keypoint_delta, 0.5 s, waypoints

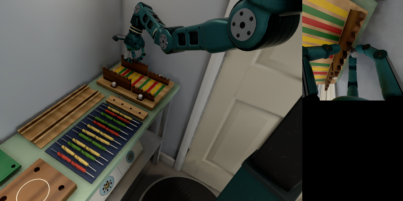R -26 561 931, 7 96 28, 58 -27 77, 29, tips 0 -35 140, 15 9 155, -14 8 154. Base. Camera 653, 7 67 74, 99 -10 0

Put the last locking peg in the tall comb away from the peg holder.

R502523497509495511492503489t500500500i490494495m510494495 B500500500
